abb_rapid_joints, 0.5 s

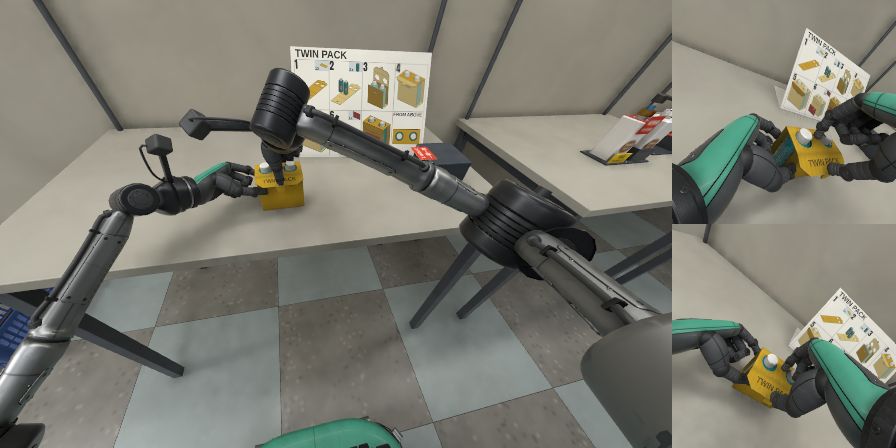R joints 87 21 -65 100 31 -90 62, 613 8 110, 21 1 -98, 98 4 21, 21, tips 15 22 124, 15 74 126, 6 43 74, -9 40 66, -21 40 59. L joints 43 27 -22 97 67 -49 44, 630 51 62, 2 -91 -42, -100 -3 0, 19, tips 16 -30 123, 15 -83 126, 6 -45 63, -10 -43 56, -22 -42 51. Torso joints 155. Base. Head -12 32. Camera 192 -18 375, 68 -17 -72, -19 -98 5
T_ROB_R: MoveAbsJ [86.7,20.9,-65.0,99.7,31.1,-89.5,62.0], vmax, fine, tool0;
T_ROB_R: g_MoveTo 21.1;
T_ROB_R: Set_thumb [14.9,22.4,124.3];
T_ROB_R: Set_index [14.6,73.7,125.9];
T_ROB_R: Set_middle [6.2,43.3,73.9];
T_ROB_R: Set_ring [-9.5,39.6,65.5];
T_ROB_R: Set_little [-21.5,39.6,59.1];
T_ROB_L: MoveAbsJ [42.7,26.9,-21.5,97.1,67.2,-49.1,44.2], vmax, fine, tool0;
T_ROB_L: g_MoveTo 19.4;
T_ROB_L: Set_thumb [15.9,-29.5,122.8];
T_ROB_L: Set_index [15.3,-83.0,125.8];
T_ROB_L: Set_middle [6.1,-44.8,62.7];
T_ROB_L: Set_ring [-9.7,-43.1,55.7];
T_ROB_L: Set_little [-22.1,-41.7,51.0];
Set_torso [155.1];
Set_base [0.0,0.0,0.0];
Set_head [-11.5,32.0];

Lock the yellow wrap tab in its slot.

T_ROB_R: MoveAbsJ [81.5,26.0,-72.0,110.6,8.3,-83.4,72.1], vmax, fine, tool0;
T_ROB_R: Set_thumb [15.4,22.6,124.4];
T_ROB_R: Set_index [14.8,71.2,125.6];
T_ROB_R: Set_middle [6.1,43.3,74.0];
T_ROB_R: Set_ring [-9.5,39.7,65.5];
T_ROB_R: Set_little [-21.2,39.6,58.9];
T_ROB_L: MoveAbsJ [42.5,27.0,-21.5,97.1,67.4,-49.1,44.1], vmax, fine, tool0;
T_ROB_L: g_MoveTo 4.2;
T_ROB_L: Set_thumb [17.3,-57.5,110.9];
T_ROB_L: Set_index [18.3,-49.1,117.9];
T_ROB_L: Set_middle [6.1,-44.5,63.2];
T_ROB_L: Set_ring [-9.8,-43.3,55.6];
T_ROB_L: Set_little [-21.6,-41.3,51.4];
